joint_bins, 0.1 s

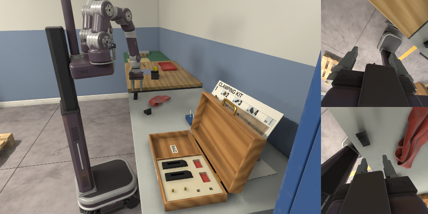R joints -34 18 70 79 -3 14 -22, 311 -22 95, -1 -2 -100, 86 -51 1, 47. L joints 51 21 9 131 0 18 -40, 244 413 253, 0 1 -100, 18 -98 -1, 94. Torso joints 880. Base. Camera -139 -1362 572, 39 83 -40, 90 -43 -1

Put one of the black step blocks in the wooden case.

119 136 122 119 126 135 133 126 128 128 128 128 128 128 128 255 128 128 128 128
